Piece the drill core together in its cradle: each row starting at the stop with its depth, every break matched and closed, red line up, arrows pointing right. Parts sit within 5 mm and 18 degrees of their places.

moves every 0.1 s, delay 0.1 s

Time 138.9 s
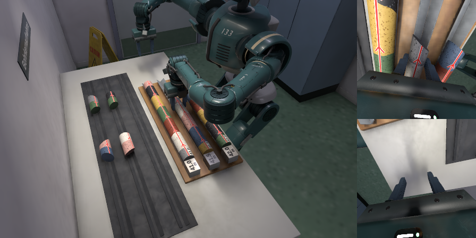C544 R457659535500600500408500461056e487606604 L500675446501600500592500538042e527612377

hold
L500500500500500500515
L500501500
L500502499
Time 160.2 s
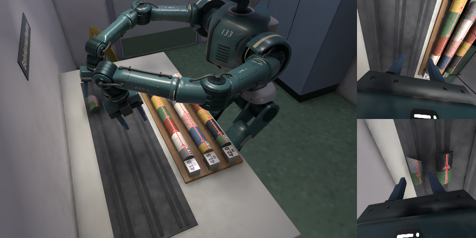C544 R407665458476597491590525537056e458604527 L463649397526596508589472537057e523603381

R496519498499501500500
R494526497
R493526497
R495521497
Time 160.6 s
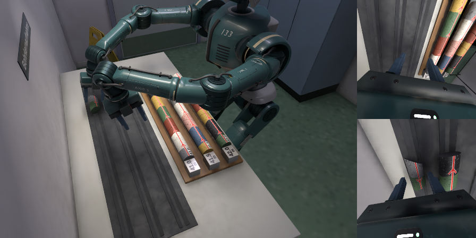C544 R405674457477597490590525536056e458608525 L463649396526596508589473537057e523603381

R497513498
R499506499
hold
hold
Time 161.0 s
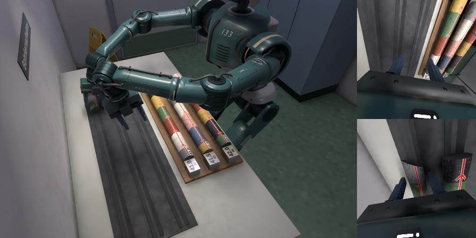C544 R404679456476597490590526536056e458612523 L463649396526596508589473537057e523603381

hold
R500499500500500500460
R500499500500500500460
R500500500500500500460
R500500500500500500460
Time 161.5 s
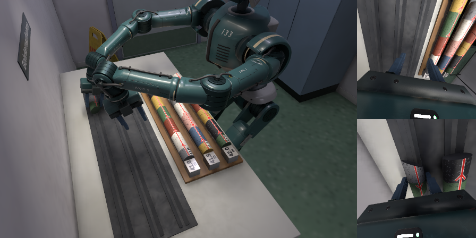C544 R404679456476597490590525536041e458612523 L463649397526596508589473537057e523603381

R499500500500500501490
R499500500500500501490
R499493500500500500490
R499481500
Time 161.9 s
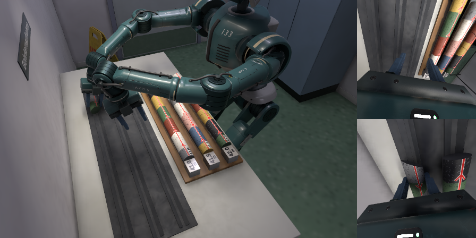C544 R404678456476597490590526536041e458612523 L463649397526596508589473537057e523603381

R505467500501498501500
R516458502502492501500
R526462504505481502500
R534475506508468503500
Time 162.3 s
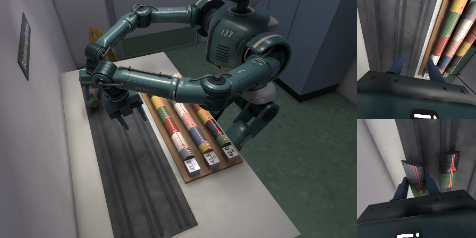C544 R407667456476597490587526541041e458605526 L463649396526596508589472537057e523603381

R539488506511459504500
R539494506512456504500e501486517
R538498506512455504500
R537499506511455504500
